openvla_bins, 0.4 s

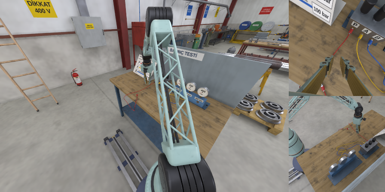R 42 -171 1189, 6 69 72, 90 28 -34, 30. Base. Camera 716, 0 -78 -62

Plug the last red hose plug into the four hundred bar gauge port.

74 161 84 127 86 95 43 128 128 128
